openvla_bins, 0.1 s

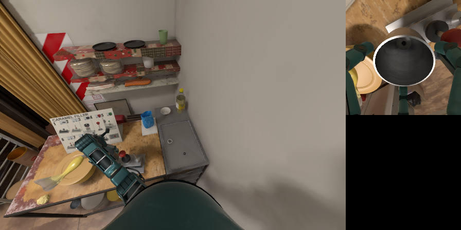R -411 233 700, 0 67 74, 63 58 -52, 117, tips 0 -66 153, 59 34 152, -58 33 152. Base. Head 0 48. Camera 1733, 0 -67 -74

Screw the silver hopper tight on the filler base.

128 128 128 128 141 142 159 128 129 128 126 127 128 130 127 128 128 128 128 128 128
